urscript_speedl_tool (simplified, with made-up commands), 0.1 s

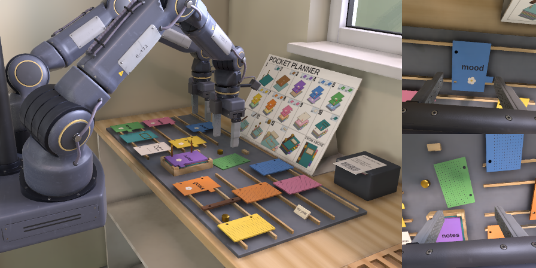R 72 449 1177, -1 100 0, 48 0 -87, 83. L 4 484 1502, 0 100 0, 48 0 -88, 83. Base. Camera 552, 0 35 94, 100 -1 0

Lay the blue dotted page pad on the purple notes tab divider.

right: speedl(in_tool([0.183, 0.122, 0.050, 0.00, 0.00, 0.00]), a=5)
right: rq_move(62)
left: speedl(in_tool([0.000, 0.000, 0.000, 0.00, 0.00, 0.00]), a=5)
left: rq_move(62)
set_base([0.000, 0.000, 0.00])
